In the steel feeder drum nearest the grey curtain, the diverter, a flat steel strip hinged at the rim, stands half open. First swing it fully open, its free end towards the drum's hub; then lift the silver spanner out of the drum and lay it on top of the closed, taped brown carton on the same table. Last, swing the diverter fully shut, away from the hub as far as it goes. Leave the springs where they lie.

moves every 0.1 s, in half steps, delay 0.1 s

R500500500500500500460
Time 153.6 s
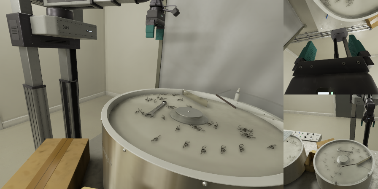C517 R514489436500600500449500414094e490440446

R504500499500502500460
R509500496500504500460
R518500490500506500460
R530500486500510500460
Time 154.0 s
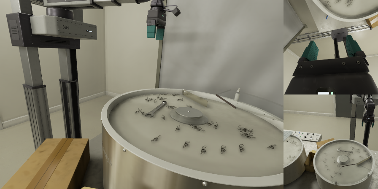C517 R515489436500600500447500415077e491440446

R541500480500514500460
R550500474500518500460
R559500470500522500460
R567500466500526500460
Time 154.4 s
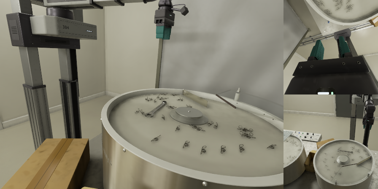C517 R525489431499600500437500422041e500440441

R572500463500528500463
R576500461500528498500
R578500460500528498500
R578500462500528500500
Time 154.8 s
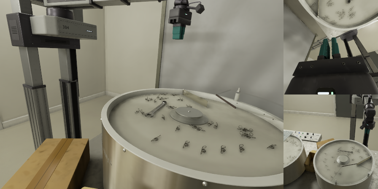C517 R541489423500600500422500437005e516440434

R577500464500528500500
R575500465500528498500
R567500466500526498500
R559500470500522500500
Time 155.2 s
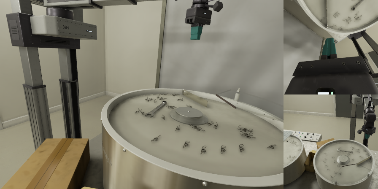C517 R557489415500600500411500455000e533440426

R552500473498518500500
R543500479498516500500
R530500486500512498500
R518500490500508498500
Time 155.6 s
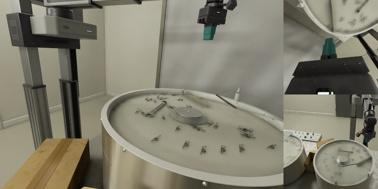C517 R567489410499600500405499468000e544440420

R509500494
hold
hold
hold
hold
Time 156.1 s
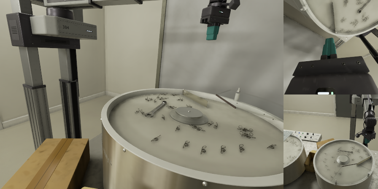C517 R569489409500600500405500470000e547440419

hold
R500506500e502506500
R500516500e502516500
R500528500e502528500
R500538500e502538500
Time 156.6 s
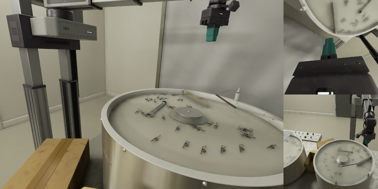C517 R569491409500600500405500470000e547441419

R500548500e502542500
R500556500e502544500
R500558500e502544500
R500556500e502544500
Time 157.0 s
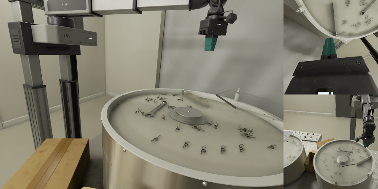C517 R569500409500600500405500470000e547450419

R500558500e502542500
R500556500e502544500
R500556500e502544500
R500558500e502544500
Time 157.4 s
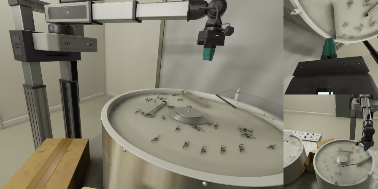C517 R569510409500600500405500470000e547460419

R500558500e502544500
R500556500e502544500
R502558500e502544500
R500558500e502544500
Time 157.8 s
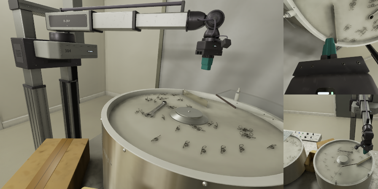C517 R569520409500600500405500470000e547470419

R500556500e500544500
R500556500e500542500
R500556500e502542500
R500556500e500544500
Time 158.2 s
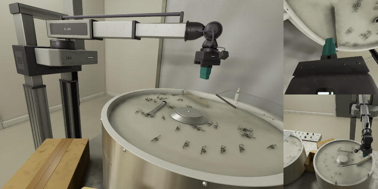C517 R569530409500600500405500470000e547480419

R500550500e502544500
R500540500e502540500
R500524500e500524500
R500508500e502508500
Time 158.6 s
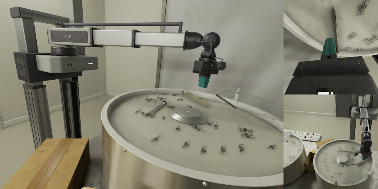C517 R569539409500600500405500470000e547490419

hold
hold
R500504500
R500518500e500518500
R500536500e500534500
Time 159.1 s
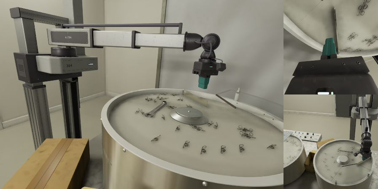C517 R569540409500600500405500470000e547491419

R500548500e502544500
R500552500e502546500
R500546500e502544500
R500536500e502536500
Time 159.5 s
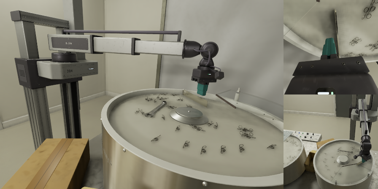C517 R569549409500600500405500470000e547500419

R500518500e502518500
hold
hold
R496500501
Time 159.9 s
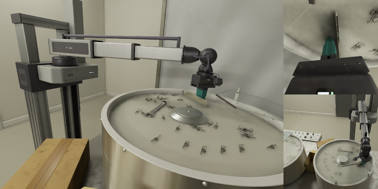C517 R569554409500600500405500470000e547505419

R492500500
R489500496
R489500496
R489500496500504500500
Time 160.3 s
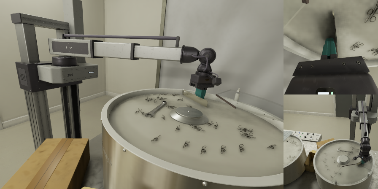C517 R568554408500600500405500470000e545505419

R489500496500508500500
R489500496500510500500
R487500496500512500500
R487500496500510502500
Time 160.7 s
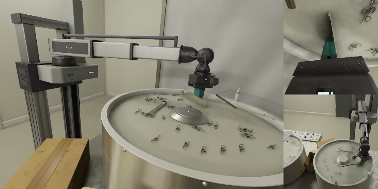C517 R566554408500600500403500475000e543505418

R489500496500510502500
R489500496500510500500
R489500496500510500500
R489500496500510500500
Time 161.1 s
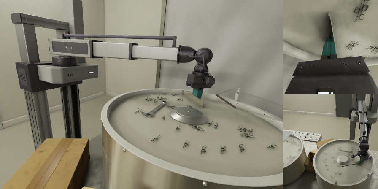C517 R563554407500600500402500482000e541505418

R487500496500510500500
R487500496500510500500
R489500498500510500500
R493500497
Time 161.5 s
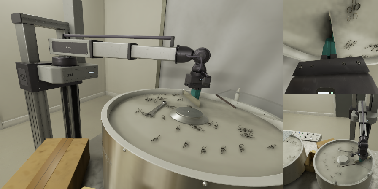C517 R561554407500600500401500490000e539505417

R496500499500502502500
hold
hold
R491500498500504500500
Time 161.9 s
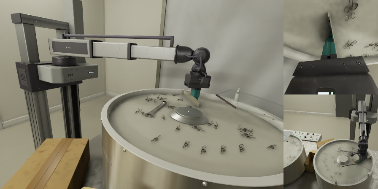C517 R561554406500600500400500493000e539505417

R489500498500506500500
R487500498500508502500
R485500499500508502500
R484500499
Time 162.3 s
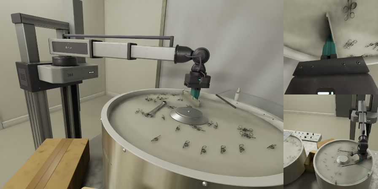C517 R561554406501600500400501495000e538505417

hold
R485500499
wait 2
R490500500
R494500499500500502500
R500500500500496502500
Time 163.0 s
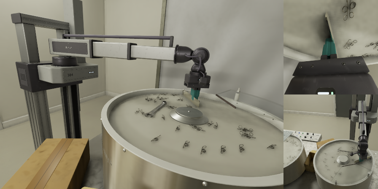C517 R561554406501600500400501497000e538505417

R506500501500496502500
R510500500500496502500
R511500502
hold
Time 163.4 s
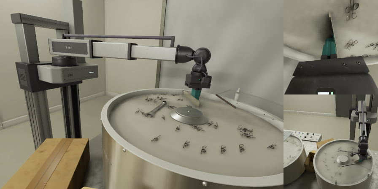C517 R562554406500600500400500493000e540505417

hold
hold
R500496500
R500482500e500482498
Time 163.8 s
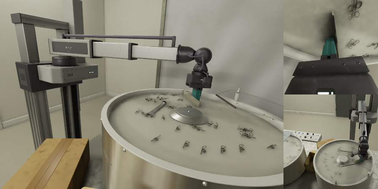C517 R563554407499600500400499493000e541505417

R500466500e500466498
R500456500e500458498
R500458500e500458498
R500470500e500470498
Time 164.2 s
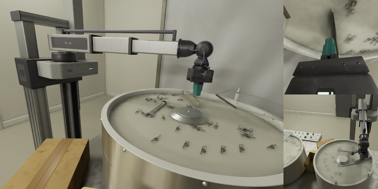C517 R563546407499600500400499493000e541499417

hold
hold
hold
hold
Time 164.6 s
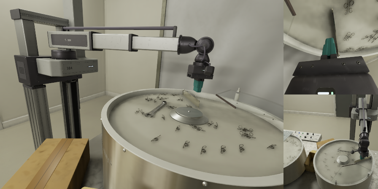C517 R563544407499600500400499493000e541495417

R493500495500502500540
R484500491500504500500
R472500483500510500500
R458500476500516500500
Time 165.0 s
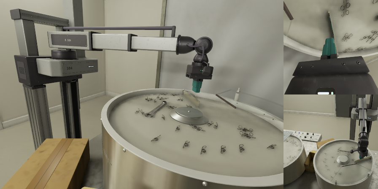C517 R561544406499600500400499495000e539495416

R445500468500520500500
R435500462500524500500
R428500457500526500500
R421500452500530500500
